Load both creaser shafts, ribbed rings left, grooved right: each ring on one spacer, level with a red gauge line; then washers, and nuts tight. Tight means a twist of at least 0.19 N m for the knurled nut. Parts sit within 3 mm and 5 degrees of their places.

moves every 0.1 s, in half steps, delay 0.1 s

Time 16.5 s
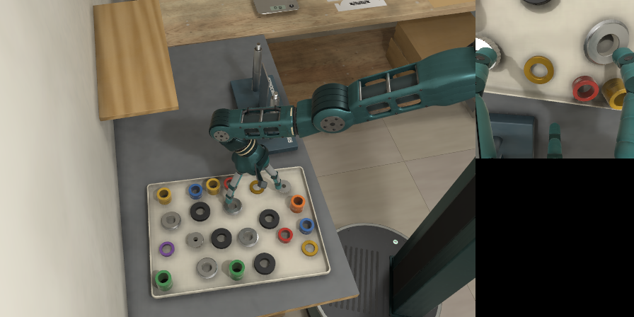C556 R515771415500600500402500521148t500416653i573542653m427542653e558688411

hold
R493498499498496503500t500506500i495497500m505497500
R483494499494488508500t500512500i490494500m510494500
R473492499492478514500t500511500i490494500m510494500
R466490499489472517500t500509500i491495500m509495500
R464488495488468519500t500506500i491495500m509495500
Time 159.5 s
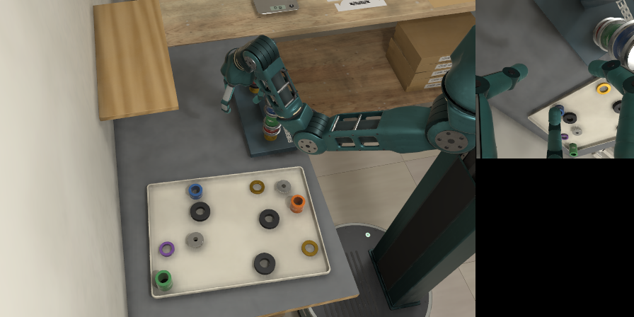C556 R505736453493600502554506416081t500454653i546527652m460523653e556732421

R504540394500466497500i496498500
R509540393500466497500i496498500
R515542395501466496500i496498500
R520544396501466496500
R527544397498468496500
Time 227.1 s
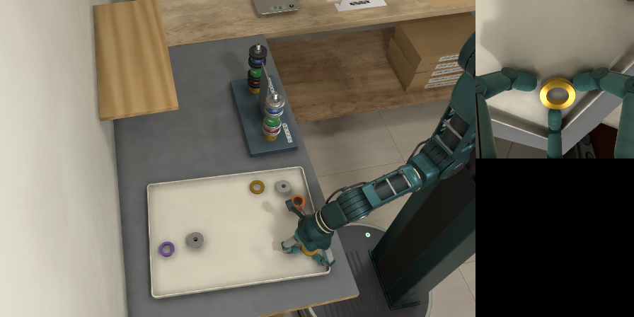C556 R554781367500600500599500516043t500471637i526515637m474515637e629719400

Rt500501498i497498498m503498498
Rt500501497i495497496m505497496
Rt500504497i493496496m507496496
Rt500503498
R502494501t500505499i492496497m508495497
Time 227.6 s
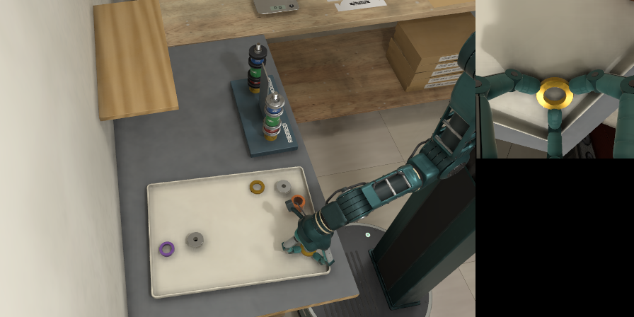C556 R554782367500600500599500516038t500472635i524514635m476514634e630719400

R502486501
R501464498
R501442498
R501434498
R500440500
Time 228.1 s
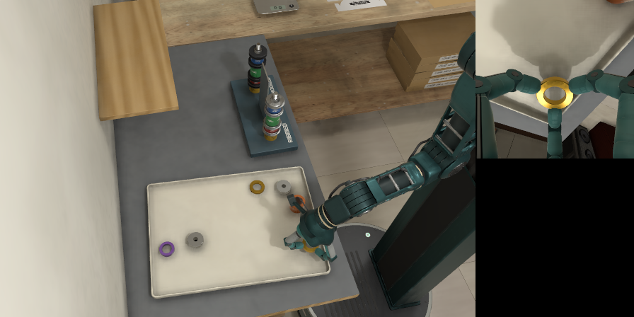C556 R554771367499600500599501516038t500473636i523514635m476514635e630719400

R500464500
hold
hold
hold
R481482515500508500500
R461464531502518501500
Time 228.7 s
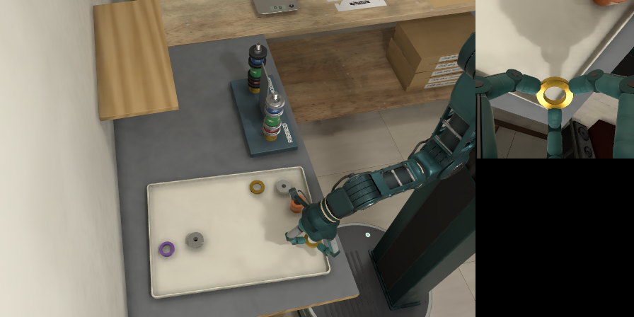C556 R554767367500600501599500516038t500473636i523514635m476514635e628720399

R448448548503528502500
R442438562503532502500
R444432573503534502500
R453434580503536502500
R462436585502536501500
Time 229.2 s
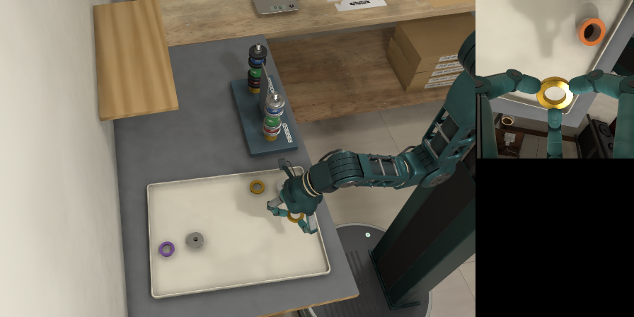C556 R540751383498600502599502488038t500473636i523514635m476514635e616720394

R466434590502536501500
R472434595502536501500
R481438597502536501500
R487442599502538501500
R493444601500538500500
